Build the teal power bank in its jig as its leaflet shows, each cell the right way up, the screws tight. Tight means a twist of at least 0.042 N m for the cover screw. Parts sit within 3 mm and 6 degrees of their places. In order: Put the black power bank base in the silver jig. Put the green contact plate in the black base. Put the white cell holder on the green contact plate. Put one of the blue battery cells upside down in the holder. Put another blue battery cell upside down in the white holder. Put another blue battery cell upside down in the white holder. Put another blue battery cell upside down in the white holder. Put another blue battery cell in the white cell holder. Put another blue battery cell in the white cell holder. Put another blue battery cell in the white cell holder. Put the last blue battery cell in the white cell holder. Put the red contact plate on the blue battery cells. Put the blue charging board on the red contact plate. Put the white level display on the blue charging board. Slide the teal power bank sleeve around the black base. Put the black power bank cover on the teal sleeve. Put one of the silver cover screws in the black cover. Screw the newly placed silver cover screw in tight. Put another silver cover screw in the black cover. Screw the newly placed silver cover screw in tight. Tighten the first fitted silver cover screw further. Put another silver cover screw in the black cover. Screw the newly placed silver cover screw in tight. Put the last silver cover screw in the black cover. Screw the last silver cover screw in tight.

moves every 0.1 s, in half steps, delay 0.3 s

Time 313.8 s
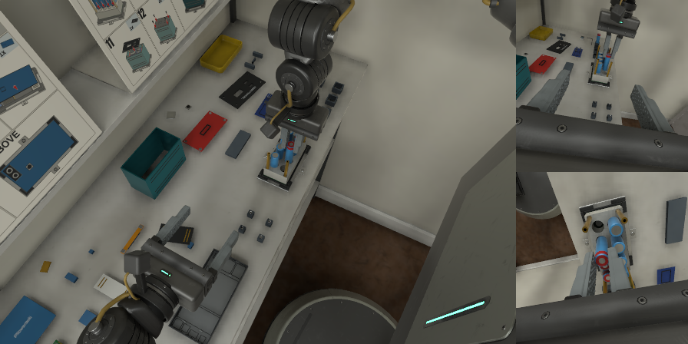C559 R521661361500600500411500546017e552563404 L484639308547520586588500452082e441599190

R502510499
R502508499
R500508500
R499506498
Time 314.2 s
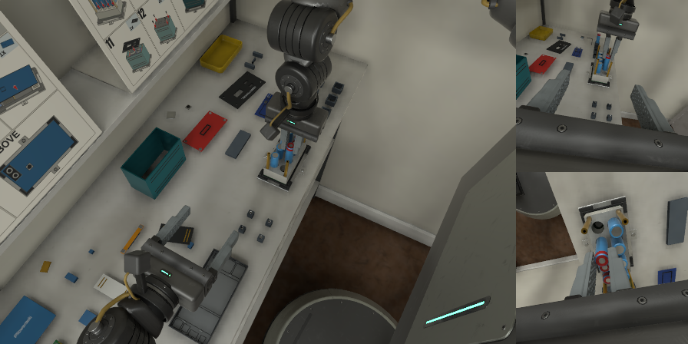C559 R521663361500600500411500546017e552564404 L484639308547520586588500452082e441599190

R499506498
hold
hold
hold
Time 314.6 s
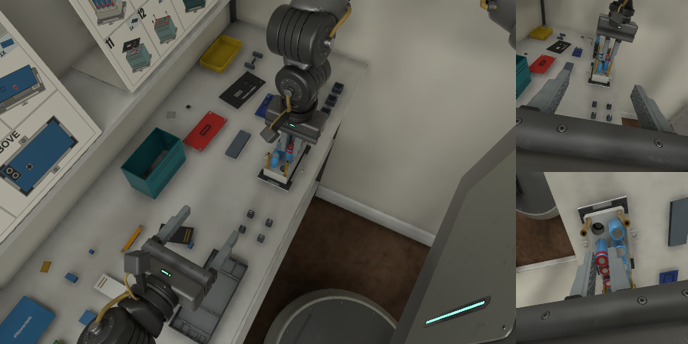C559 R521665360500600500411500546017e552566404 L484639308547520586588500452082e441599190

R500500500500500500515
R500500500500500500510
hold
hold
hold
